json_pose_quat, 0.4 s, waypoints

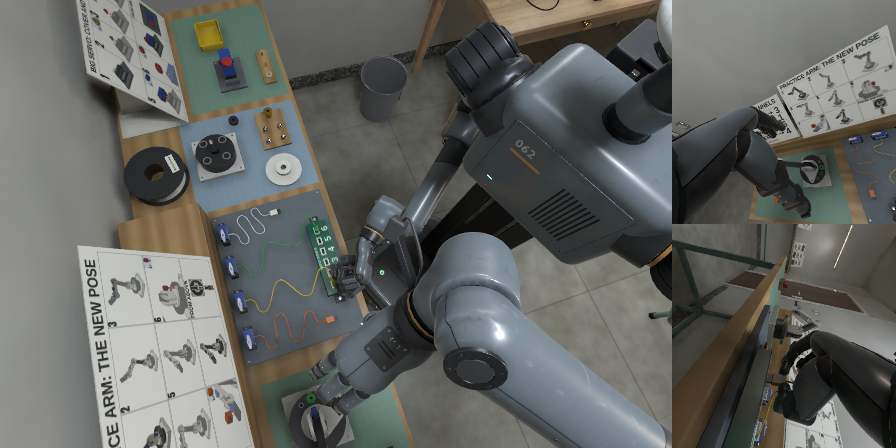R 424 -152 47, 86 -31 -41, 42 88 22, 3, tips 17 32 107, 25 57 109, 6 45 63, -14 43 56. L 522 -21 462, 0 0 -100, -100 0 0, 96, tips 17 13 122, 29 -106 123, 6 -107 125, -18 -107 121. Camera 568 -50 993, -25 -21 -94, -75 66 5
{"right": {"position": [0.424, -0.152, 0.047], "rotation": [0.545, 0.242, 0.802, -0.026], "gripper": 0.003, "thumb": [0.017, 0.032, 0.107], "index": [0.025, 0.057, 0.109], "middle": [0.006, 0.045, 0.063], "ring": [-0.014, 0.043, 0.056]}, "left": {"position": [0.522, -0.021, 0.462], "rotation": [0.000, -0.707, 0.707, 0.000], "gripper": 0.096, "thumb": [0.017, 0.013, 0.122], "index": [0.029, -0.106, 0.123], "middle": [0.006, -0.107, 0.125], "ring": [-0.018, -0.107, 0.121]}}

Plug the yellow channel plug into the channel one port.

{"right": {"position": [0.424, -0.152, 0.036], "gripper": 0.000, "thumb": [0.020, 0.047, 0.100], "index": [0.024, 0.042, 0.100], "ring": [-0.013, 0.042, 0.057]}, "left": {"position": [0.523, -0.021, 0.462]}}
